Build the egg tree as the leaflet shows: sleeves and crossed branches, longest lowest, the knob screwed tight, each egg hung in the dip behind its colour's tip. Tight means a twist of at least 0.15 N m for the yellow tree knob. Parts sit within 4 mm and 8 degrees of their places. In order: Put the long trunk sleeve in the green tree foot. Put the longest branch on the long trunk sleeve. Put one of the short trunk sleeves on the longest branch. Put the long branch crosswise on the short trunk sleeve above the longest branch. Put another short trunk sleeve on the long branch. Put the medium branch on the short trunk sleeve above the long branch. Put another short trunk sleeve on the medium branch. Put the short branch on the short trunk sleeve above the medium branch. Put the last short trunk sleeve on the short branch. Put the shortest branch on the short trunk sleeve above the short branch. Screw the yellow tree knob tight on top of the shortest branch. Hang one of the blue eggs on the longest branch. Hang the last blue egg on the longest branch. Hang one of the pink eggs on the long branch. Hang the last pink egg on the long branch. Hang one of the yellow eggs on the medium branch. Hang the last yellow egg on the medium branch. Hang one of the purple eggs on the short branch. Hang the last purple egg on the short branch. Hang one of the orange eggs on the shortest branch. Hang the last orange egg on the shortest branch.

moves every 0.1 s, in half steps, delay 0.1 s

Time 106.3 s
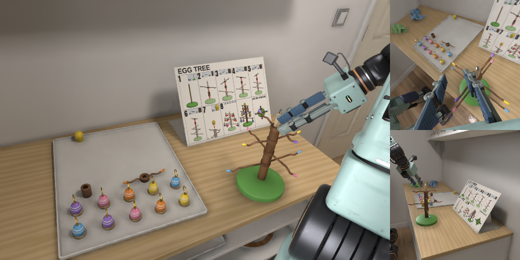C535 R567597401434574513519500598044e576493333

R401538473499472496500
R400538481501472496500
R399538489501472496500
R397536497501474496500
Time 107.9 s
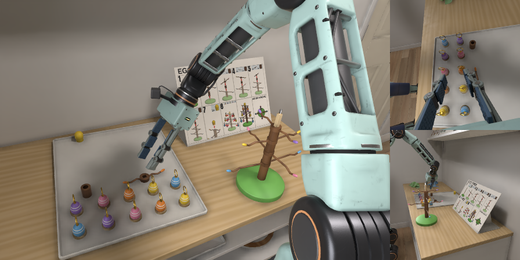C535 R477629399454582466441501581044e546512366

R398538505504476499500
R396536505504476499500
R400536505504476499500
R400536503506476499500
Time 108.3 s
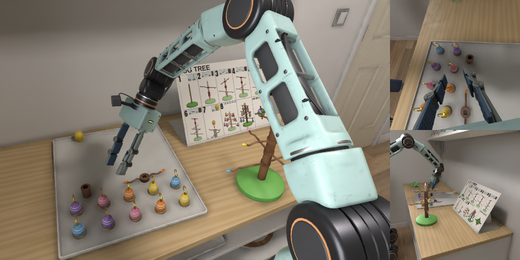C535 R454637400463583458426501567044e529527374

R411532503504478499500
R427526503504484501500
R453518503504490501500
hold
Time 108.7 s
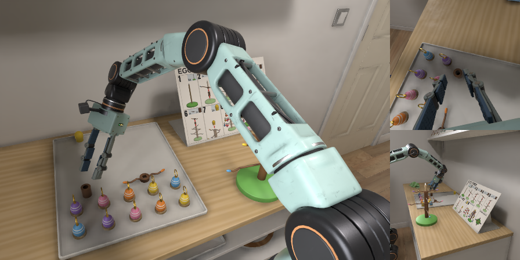C535 R436643400471585455417501555044e513543376

hold
hold
hold
R497516493500510500500
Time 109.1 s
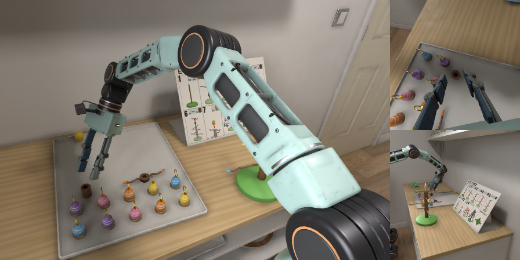C535 R435644400471585456416500555044e511545376

R496534489500518500500
R496544487500522500500
R496544487500524500500e504492499
R496540487500518500500e500498498
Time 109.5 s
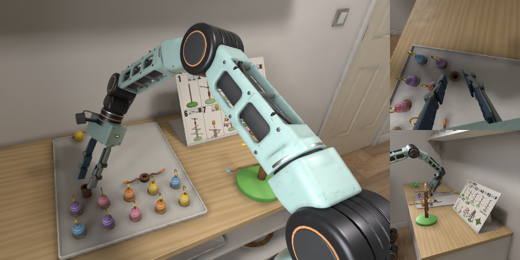C535 R434651398466585460424500565044e512544376

R498536490500510500500e498506502
R499520496e498506502
R500506498
hold
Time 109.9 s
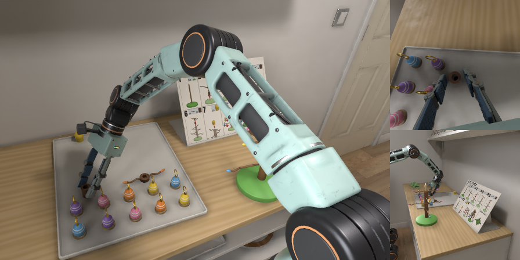C535 R434657397463585462429500570044e512545376

R500500500
R500500500500500500469
hold
hold
hold
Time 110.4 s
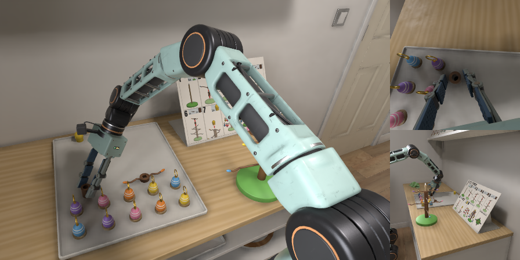C535 R434657396463585462429500570038e512545376

hold
hold
hold
hold
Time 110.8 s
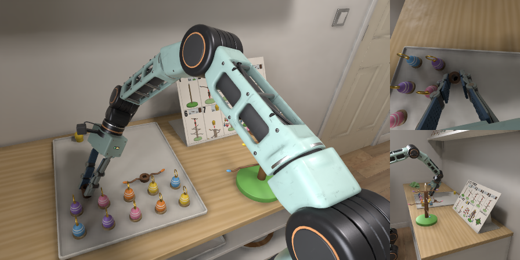C535 R434657396463585462429500570025e512545376

R502470500
R506442501
R523430506500504500500
R544436507500506500500
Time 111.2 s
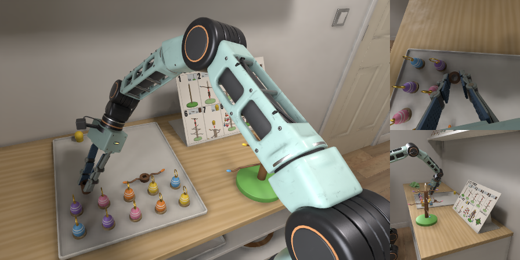C535 R434651397463585462429500570025e513540375

R567440510500510500500
R585444513498514500500
R591446516498514500500
R591446516498514500500
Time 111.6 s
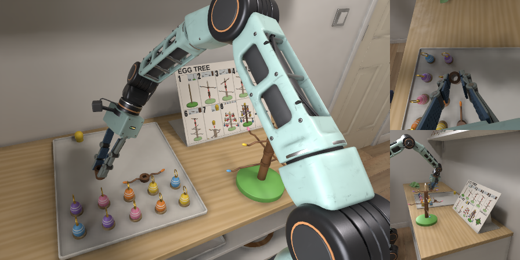C535 R448638399459585466435499576025e525526372

R591448514498514500500e555444470
R591448514498514500500
R591446514498514498500
R593448516498514498500
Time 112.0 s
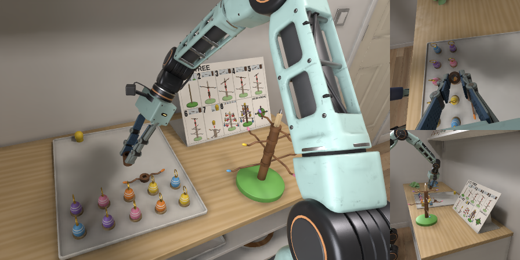C535 R466628401456585470443499582025e539513366

R593448516498514500500
R591448516498514500500
R593446516500516500500
R591448514500514500500
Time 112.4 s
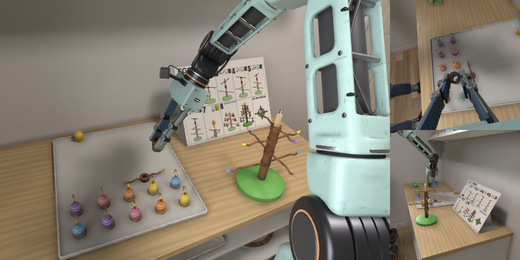C535 R486616404453585475453500588025e550503357

R593448514498514498500
R593448516498514498500
R591448516498514500500
R593448516500516500500
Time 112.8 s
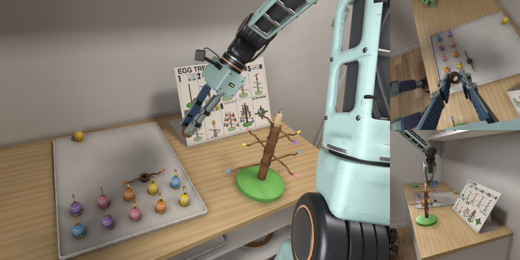C535 R508603407450585482465500594025e557497347

R593452516500516500500
R593454516498514500500
R597458517498514500500
R599464517498516500500
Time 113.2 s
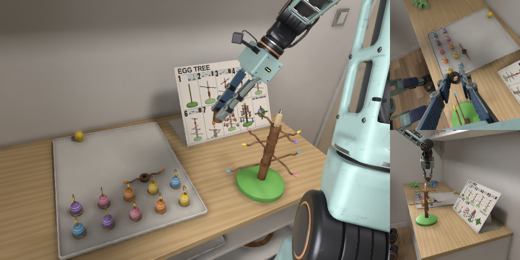C535 R529592411448585488477500597025e562494341

R601468515500516500500
R603474518500516500500
R601480517500516500500
R599484517500514500500
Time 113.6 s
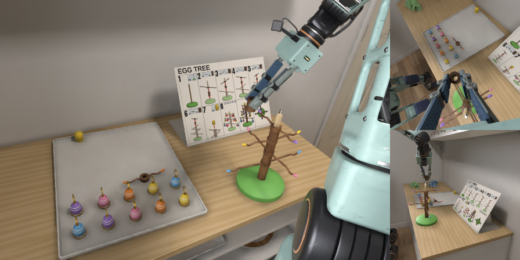C535 R551584414447585494489500599025e567494339

R583490513500512498500
R559494509500508498500
R532498505
R510500503500502500500
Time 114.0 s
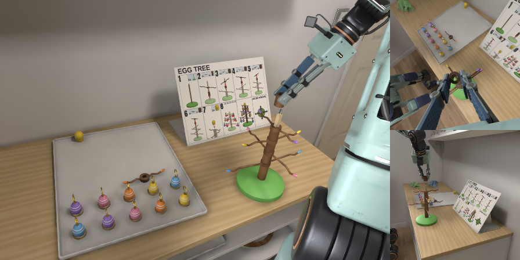C535 R569582416447585499498500600025e573496341

hold
R498500500
R500502500
R500518498
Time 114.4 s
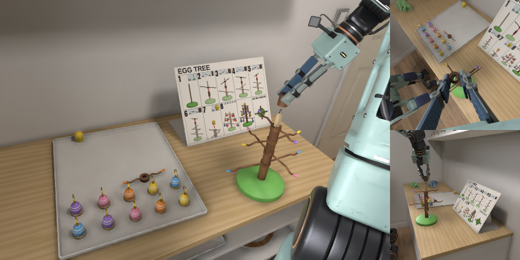C535 R570582417447585499498500600025e573496341

R500532498
R500532500
R500526500
R500522500
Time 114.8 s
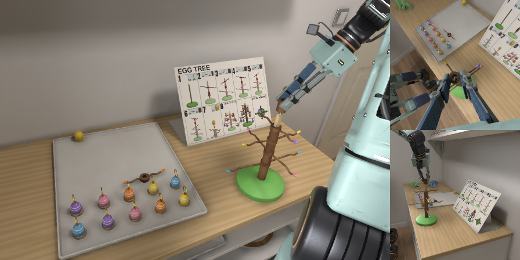C535 R570587416447585499498500600025e574497342

R500518500
hold
R500502500
hold
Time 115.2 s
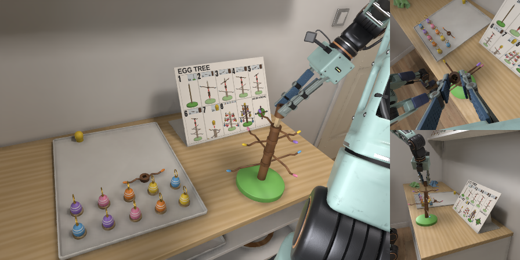C535 R570591416447585499498500600025e575497343

hold
R500524500
R500544500
R500542500
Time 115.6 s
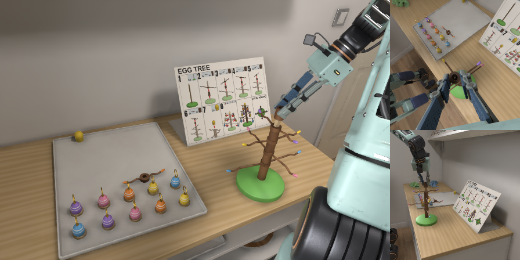C535 R570594416447585500498500600025e575498344

R500528500
R500512500
hold
hold
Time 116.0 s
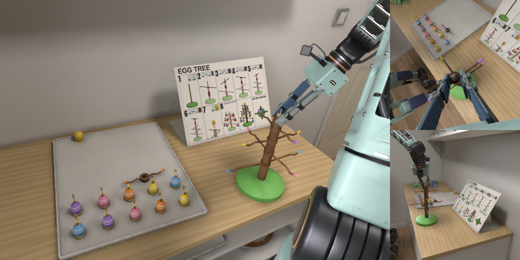C535 R570599417447585499498500600025e576499346

R500500500500500500519
hold
hold
hold
hold
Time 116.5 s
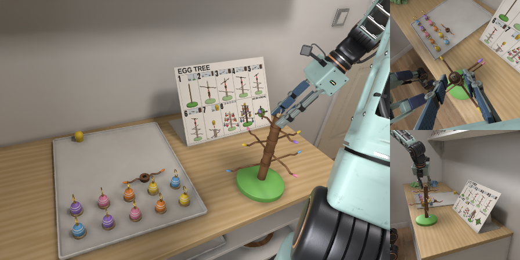C535 R570599417447585499498500600044e576499346

R500498500
R504494501
R512480500
R522466499
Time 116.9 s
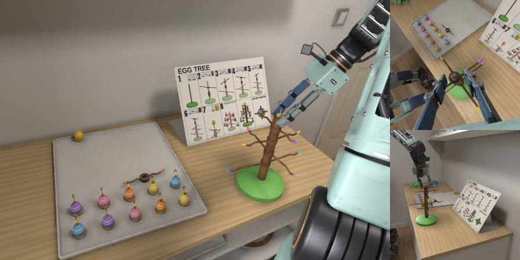C535 R571598417447585499498500600044e576499346

R522458499500498500500
R514462500500496500500
R491482503500492498500
R465504501501486496500
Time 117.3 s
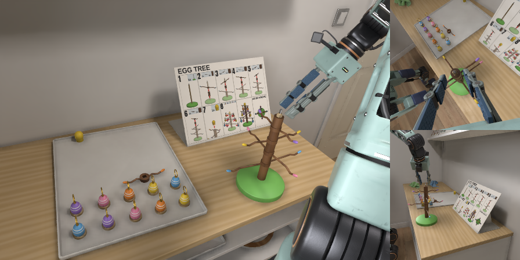C535 R575590416447585498496500600044e576498344

R437528501499480496500
R421542500501476494500
R411552499501474494500
R407552498501474494500
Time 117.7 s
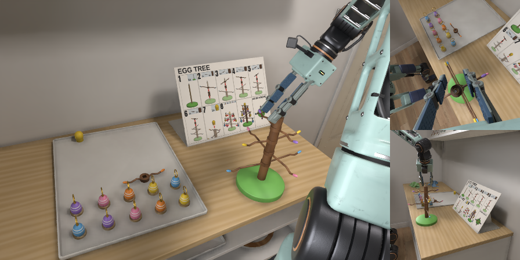C535 R563595417451587492483500599044e573499347

R405552498503474494500
R405552498503474494500
R407552498503474494500
R405554498503474494500
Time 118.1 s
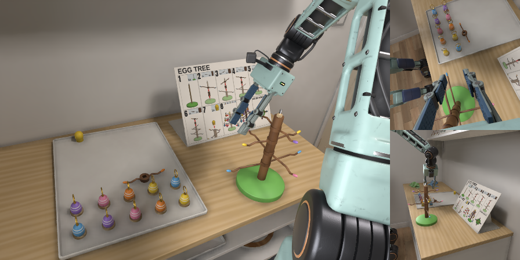C535 R540608417458589482461500592044e566501353

R405554500505474495500
R407552500505474495500e450524535
R407554500505474495500
R407552500505476495500
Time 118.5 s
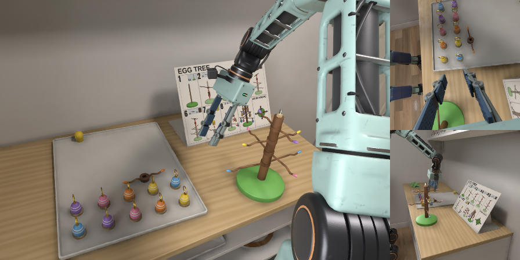C535 R519620417466591476443500582044e557506361

R409552498505476495500
R407552498507474497500
R407552498507474497500
R407552500507474497500
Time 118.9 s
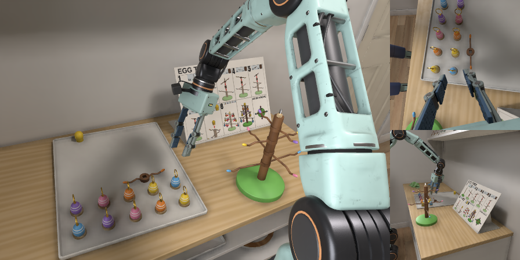C535 R499632417475593473428500570044e546515369

R409552500505476497500
R413550499505478497500
R429542499506480499500
R445532500506484499500
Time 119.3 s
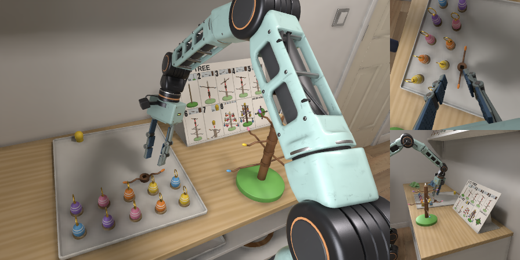C535 R479643417483594472417501555044e532526375

R472514500
hold
hold
R502500500
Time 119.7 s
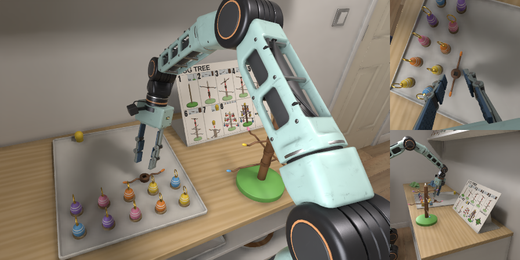C535 R474646417485595473414500551044e526531376

R500504500500500500495
R499518496
R497536491
R496546489500498500505
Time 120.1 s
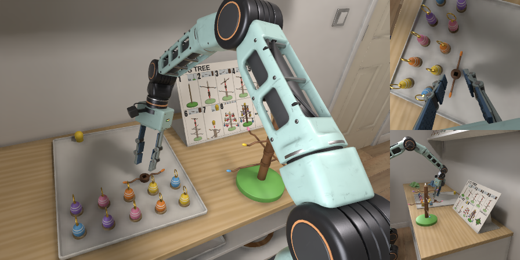C535 R474647417484595473414500551044e526531376

R496546489
R495540491
R497530493
R498516498
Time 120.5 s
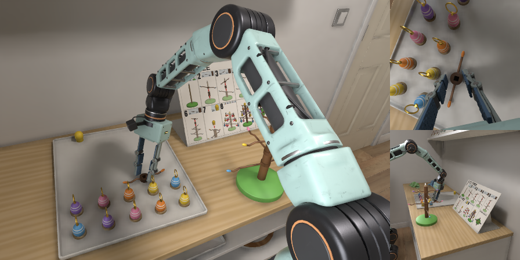C535 R473658414485595473414500550039e525536378

hold
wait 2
R502500500500500500480
hold
R500500500
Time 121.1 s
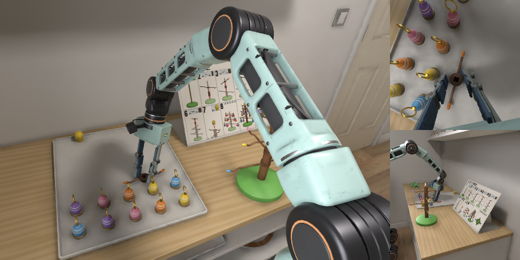C535 R473659414485595473414500550039e524537379

hold
hold
hold
hold
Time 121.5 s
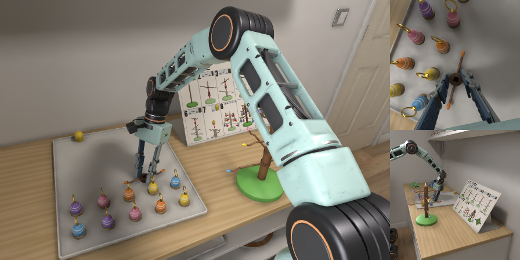C535 R473659414485595473414500550031e524537379

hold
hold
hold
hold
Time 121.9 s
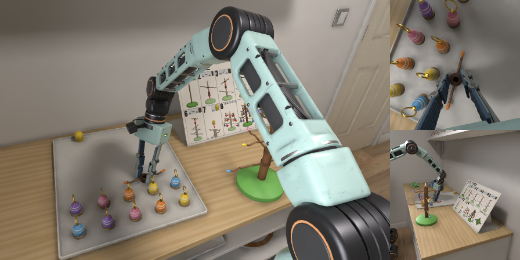C535 R473659414485595473414500550030e524537379

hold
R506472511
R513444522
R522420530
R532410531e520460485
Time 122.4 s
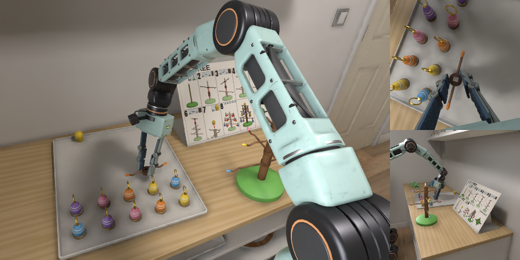C535 R475651417485595474414500550031e526534378

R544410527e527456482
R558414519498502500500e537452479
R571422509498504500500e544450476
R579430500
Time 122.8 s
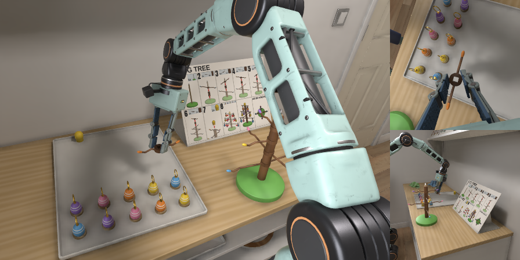C535 R486632422484595474414500551031e532524374

R583434496500502500500
R586436495
R586438495498502500500
R586436495498504498500
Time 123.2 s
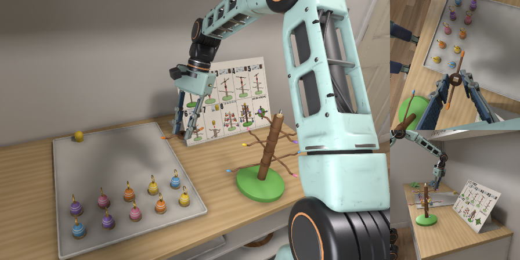C535 R504617421483595475415499553030e543513367

R586436495
R586436495498502500500
R587436497498502500500
R587436497498504500500
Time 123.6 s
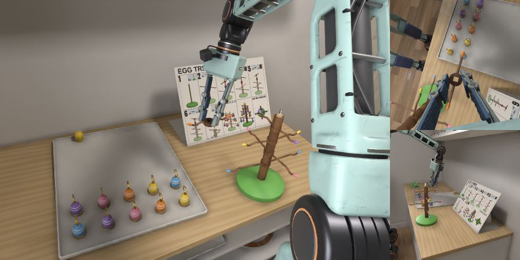C535 R523603420482595475417499555030e552505359

R586438495
R588440495498502500500
R590448495498502498500
R596456494500504498500
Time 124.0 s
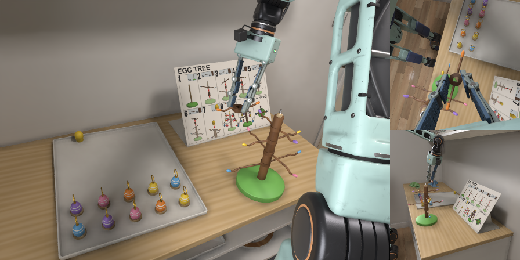C535 R542590418482595475418499557030e558500352

R600468493
R596480494498502500500
R580490496498502500500
R561496497
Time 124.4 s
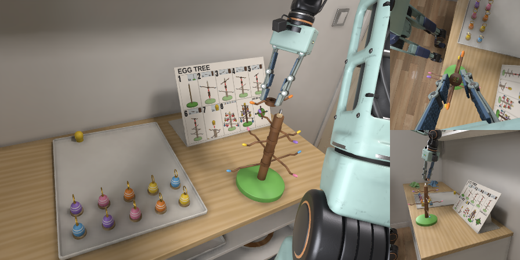C535 R563583417481595475419500559030e565499349

R533500497
hold
hold
hold
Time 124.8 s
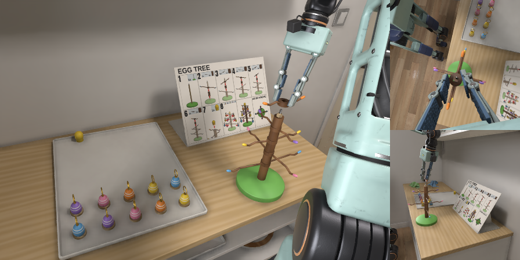C535 R569583416482595475419500559030e567499349

R500514502498500498500
R497528504499500496500
R497532504
R500524500500498498500
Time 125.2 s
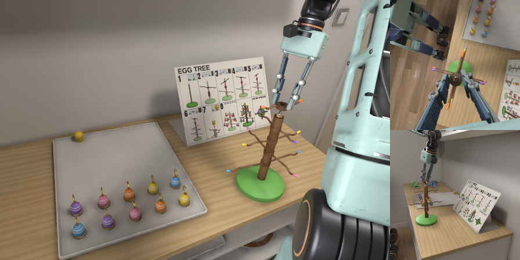C535 R568587417483595474419502559030e567500350

R500518500
R500516500
R500514500
R500514500
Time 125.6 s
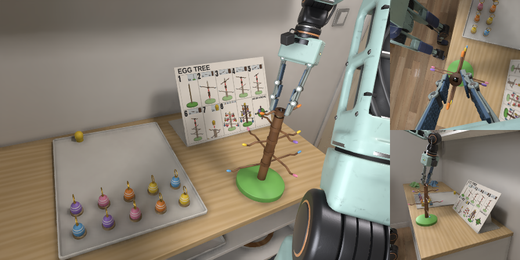C535 R568591416484595474419503558030e567501352

R500510502
hold
hold
R500500502500500500516
hold
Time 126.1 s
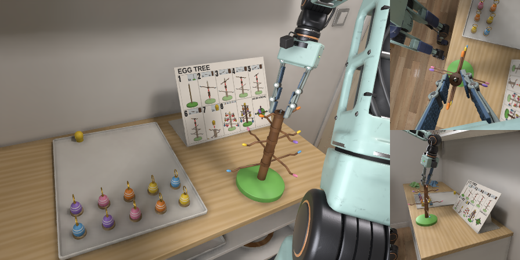C535 R569593416484595474419503558030e567501352

hold
hold
R500498500
hold
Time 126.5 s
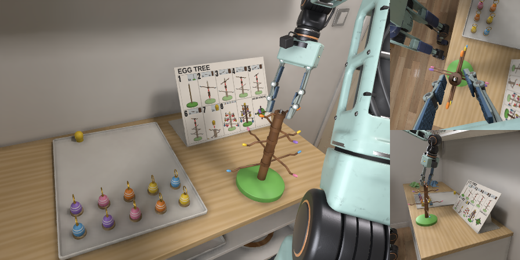C535 R568593417484595474419503558046e567501352

R502494500
R505476505
R508454513
R511430520
